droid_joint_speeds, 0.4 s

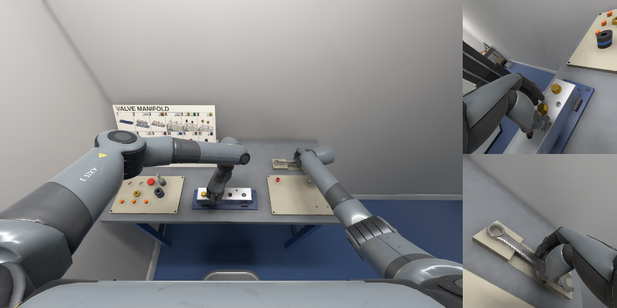R joints 23 27 -20 58 25 -38 14, 649 -352 15, -1 0 -100, 100 -3 -1, 15, tips 17 32 123, 25 63 124, 6 63 124, -13 40 62. L joints 69 22 -95 74 102 -90 -142, 452 64 73, 0 0 -100, 90 -44 0, 32, tips 17 -22 124, 26 -72 125, 6 -71 125, -13 -42 61. Torso joints 867. Base. Head 0 52. Camera 126 -1 752, 62 0 -78, 0 -100 0

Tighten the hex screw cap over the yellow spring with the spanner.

[0.00, 0.00, 0.00, -0.01, 0.01, 0.01, -0.01, 1.00, 0.000, 0.000, 0.000, 0.000, 0.000, 0.000, 0.000, 0.000, 0.000, 0.000, 0.003, -0.008, -0.26, 0.51, 0.34, 0.25, 0.39, 0.71, 1.34, 0.66, 0.000, 0.000, 0.000, 0.000, 0.000, 0.000, 0.000, 0.000, 0.000, 0.000, 0.002, 0.009, 0.003, 0.000, 0.000, 0.000, 0.00, 0.00]
